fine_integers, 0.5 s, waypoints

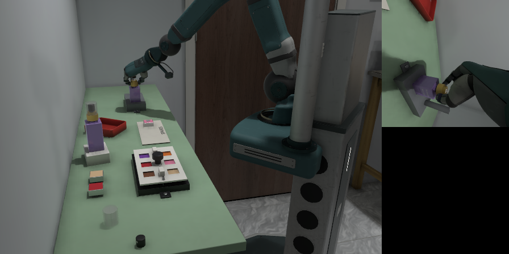R 630 62 906, 56 -44 -70, 62 78 0, 11, tips 15 28 124, 16 66 125, 7 44 70. Camera -290 989 1218, 54 -76 -36, -82 -57 0
62974,6195,90585,7825,22419,-3231,1139,1512,2846,12361,1580,6562,12478,671,4408,6981

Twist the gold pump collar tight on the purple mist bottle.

63265,6058,90490,15138,24516,-2031,0,1761,4999,11667,1859,4565,11797,673,4410,6539
